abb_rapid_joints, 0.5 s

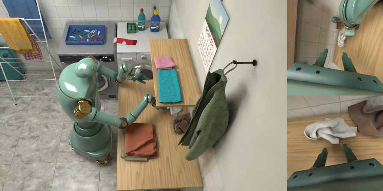R joints 69 10 -55 72 47 -81 62, 710 -51 901, 68 12 -72, 18 -98 0, 51. L joints 54 3 -27 126 56 -131 -16, 557 71 1097, 84 -25 -49, -49 4 -87, 46. Torso joints 272. Base. Camera 423 -1104 2450, 6 60 -80, 100 -6 3
T_ROB_R: MoveAbsJ [68.9,9.8,-55.2,71.8,46.9,-80.8,61.8], vmax, fine, tool0;
T_ROB_R: g_MoveTo 51.0;
T_ROB_L: MoveAbsJ [54.0,2.6,-27.1,126.2,55.8,-131.2,-15.8], vmax, fine, tool0;
T_ROB_L: g_MoveTo 46.0;
Set_torso [272.2];
Set_base [0.0,0.0,0.0];

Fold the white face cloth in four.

T_ROB_R: MoveAbsJ [70.8,4.7,-56.6,56.6,43.4,-68.8,55.4], vmax, fine, tool0;
T_ROB_R: g_MoveTo 55.0;
T_ROB_L: MoveAbsJ [54.0,2.6,-27.0,126.2,55.8,-131.1,-15.8], vmax, fine, tool0;
Set_base [0.0,-0.3,0.0];
